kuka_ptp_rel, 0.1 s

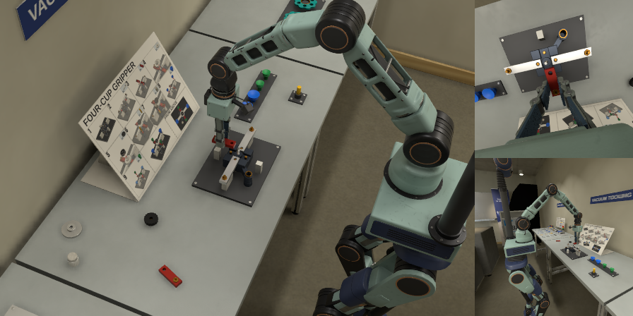R joints -2 41 -4 93 4 46 -6, 564 -6 116, 0 0 -100, -4 100 0, 21. Torso joints 387. Base. Camera 110 1099 1424, 22 -61 -76, -92 -38 4

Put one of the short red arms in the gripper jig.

PTP_REL {A1 0.36, A2 0.81, A3 0.10, A4 -0.07, A5 0.22, A6 -0.80, A7 -0.12}
GRIP(0.0)
